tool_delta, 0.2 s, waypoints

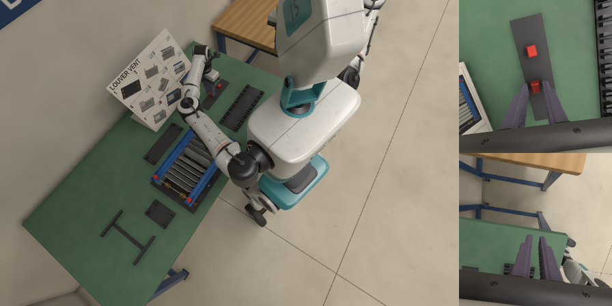R 193 774 893, 1 100 0, 85 -1 -53, 13. L -169 900 739, 0 100 0, 80 0 -60, 28. Base. Camera 929, -7 92 38, 100 7 0

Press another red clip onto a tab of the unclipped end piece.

L500500512500500500500 B500500500
